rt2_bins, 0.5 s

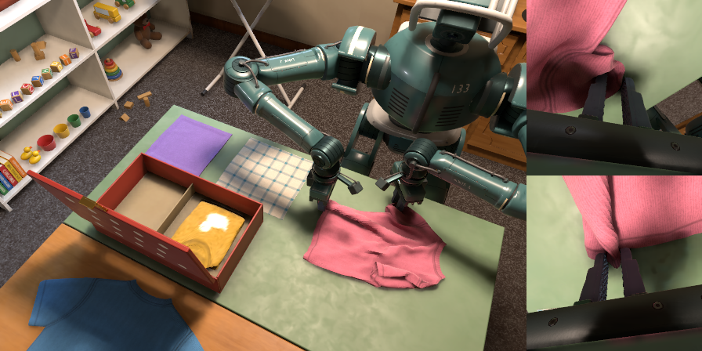R 371 -167 25, -1 7 -100, 100 -1 -1, 17. L 285 20 15, 0 0 -100, -85 -52 0, 19. Base. Camera 993 -67 946, -56 -25 -79, -40 92 -1

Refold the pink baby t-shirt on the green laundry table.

0 128 129 128 128 128 128 239 132 131 128 128 127 128 237 128 128 128
